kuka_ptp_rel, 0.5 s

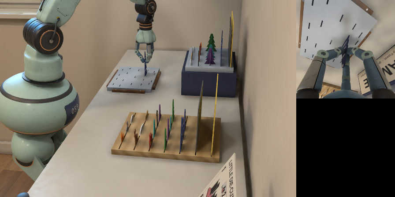R joints -49 30 106 -8 41 56, 303 362 94, -2 -2 -100, 100 -1 -2, 5, tips 0 -11 147, 8 6 146, -7 6 145. Torso joints 282. Base. Camera 629 -1349 712, -17 89 -43, 98 17 -3

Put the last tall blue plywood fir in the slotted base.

PTP_REL {A1 0.38, A2 -8.02, A3 -1.30, A4 1.25, A5 9.07, A6 -2.16}
GRIP(23.0)
SET_thumb({thumb_x 0.0, thumb_y -7.4, thumb_z 0.8})
SET_index({index_x 7.4, index_y 3.1, index_z 1.1})
SET_middle({middle_x -7.5, middle_y 2.6, middle_z 2.1})
